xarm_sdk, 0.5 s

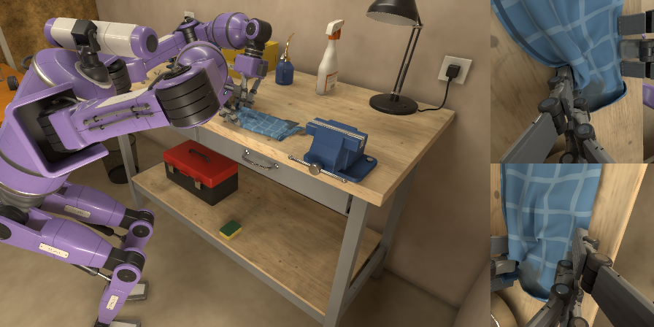R 529 81 919, 33 33 -88, -63 -62 -47, 0. L 570 168 930, -23 -22 -95, -67 -67 32, 0. Camera 517 -917 1397, 5 83 -55, 100 -6 0
right.set_servo_cartesian([529.4, 80.9, 918.9, -152.1, 0.0, -45.8])
right.set_gripper_position(0)
left.set_servo_cartesian([570.2, 167.6, 930.4, 161.5, 0.1, -45.3])
left.set_gripper_position(0)

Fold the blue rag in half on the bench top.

right.set_servo_cartesian([529.5, 81.0, 918.9, -152.2, 0.0, -45.8])
left.set_servo_cartesian([562.2, 159.7, 927.1, 158.2, 0.2, -45.3])
